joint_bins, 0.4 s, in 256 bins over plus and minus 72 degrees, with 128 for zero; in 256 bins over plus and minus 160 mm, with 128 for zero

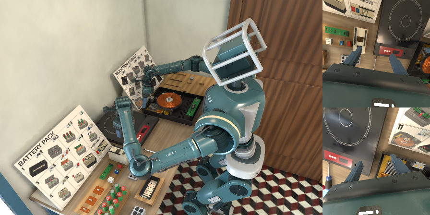R joints 78 32 -79 78 -97 77 17, 574 -128 905, 14 24 -96, 47 -87 -15, 80. L joints 70 42 -56 100 -106 97 49, 518 189 984, 22 -15 -96, -3 -99 14, 80. Torso joints 372. Base. Camera -57 912 1856, 34 -69 -64, -91 -41 -4

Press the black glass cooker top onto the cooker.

126 113 125 117 109 115 173 186 134 107 124 96 118 114 116 185 128 128 128 128
